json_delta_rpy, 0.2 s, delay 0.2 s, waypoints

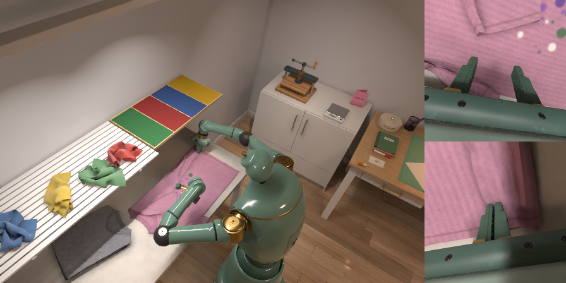R 689 -231 799, -1 26 -97, 100 4 0, 1. L 439 178 880, 26 3 -97, 13 -99 0, 55. Base. Camera -153 901 2302, 39 -60 -70, -79 -61 8

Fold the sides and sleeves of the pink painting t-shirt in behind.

{"right": {"position": {"x": -7.3, "y": 0.2, "z": 6.9}, "rotation": {"roll": -0.1, "pitch": -0.3, "yaw": 0.0}}, "left": {"position": {"x": 0.7, "y": -0.4, "z": 0.5}}, "base": {"forward": 0.3, "left": 0.1, "turn_left": 0.0}}
